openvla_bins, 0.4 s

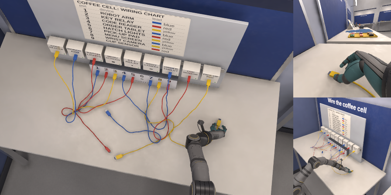R 353 138 1796, 22 -44 87, 96 27 -11, 15, tips 13 20 104, 12 59 105, 6 37 62. Base. Camera 1755, 0 -37 -93

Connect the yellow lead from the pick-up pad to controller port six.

129 128 143 128 129 130 47 128 128 128 128 128 128 128 128 128 128 128 128
